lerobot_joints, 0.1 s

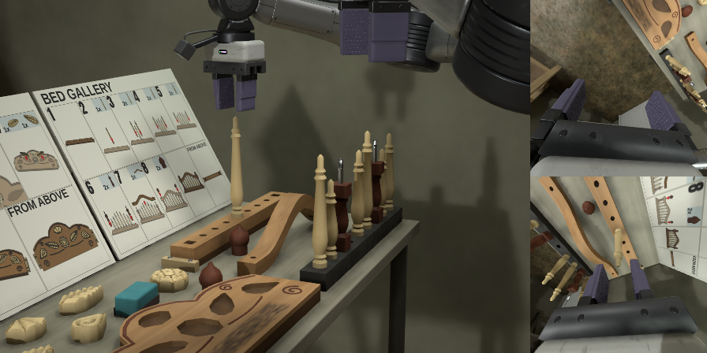R joints 83 70 -69 76 84 -104 -34, 515 -579 234, 0 0 -100, 64 -77 0, 36. L joints 96 2 -65 89 96 -115 90, 442 -77 357, 0 0 -100, 0 -100 0, 94. Torso joints 329. Base. Camera 729 793 419, -18 -96 -22, -98 19 -1
{"right_j1.pos": 83.4, "right_j2.pos": 69.7, "right_j3.pos": -68.6, "right_j4.pos": 75.9, "right_j5.pos": 84.0, "right_j6.pos": -104.4, "right_j7.pos": -34.4, "right_grip.pos": 38, "left_j1.pos": 95.6, "left_j2.pos": 1.5, "left_j3.pos": -64.6, "left_j4.pos": 89.2, "left_j5.pos": 95.9, "left_j6.pos": -115.5, "left_j7.pos": 90.2, "left_grip.pos": 100, "t1.pos": 329.4, "forward.pos": 0.0, "left.pos": 0.0, "turn_left.pos": 0.0}

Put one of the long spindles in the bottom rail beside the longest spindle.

{"right_j1.pos": 82.9, "right_j2.pos": 69.9, "right_j3.pos": -68.8, "right_j4.pos": 76.3, "right_j5.pos": 84.1, "right_j6.pos": -103.9, "right_j7.pos": -34.3, "right_grip.pos": 38, "left_j1.pos": 95.3, "left_j2.pos": 1.7, "left_j3.pos": -65.0, "left_j4.pos": 89.7, "left_j5.pos": 95.7, "left_j6.pos": -115.1, "left_j7.pos": 90.4, "left_grip.pos": 100, "t1.pos": 340.5, "forward.pos": 0.0, "left.pos": 0.0, "turn_left.pos": 0.0}
